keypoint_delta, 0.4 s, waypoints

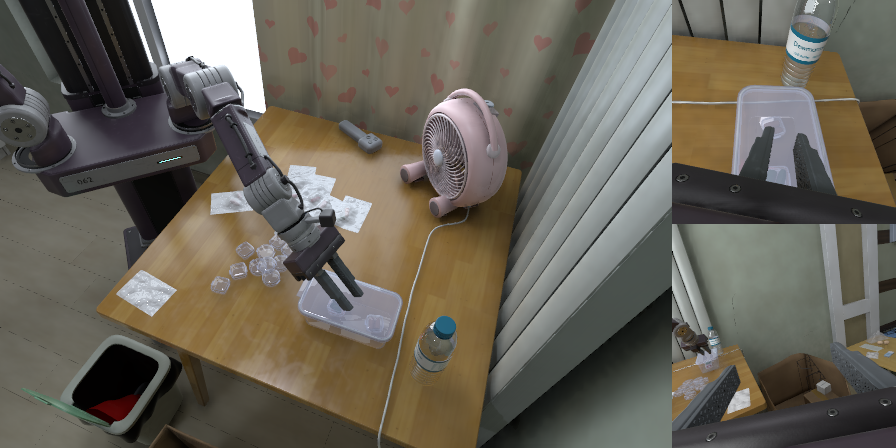R -771 555 545, 72 7 -69, -69 -3 -72, 110. L 40 723 416, 58 70 -41, -57 0 -82, 26. Camera 810, 1 77 64, 100 -2 0

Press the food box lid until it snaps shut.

R500500500 L500511500498501502498501502
